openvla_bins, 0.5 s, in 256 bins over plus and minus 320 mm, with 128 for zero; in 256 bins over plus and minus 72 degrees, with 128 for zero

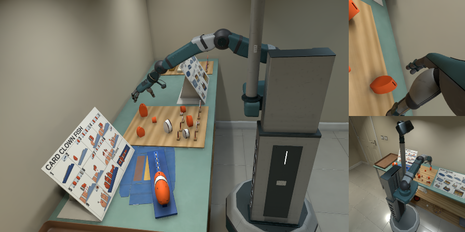R -180 -110 1511, -2 58 82, -96 21 -17, 96, tips 15 -10 124, 24 105 124, 6 104 126. Base. Camera 1637, -9 -85 -52

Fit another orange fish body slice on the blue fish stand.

122 135 134 128 128 128 255 128 128 128 128 128 128 128 128 128 128 128 128
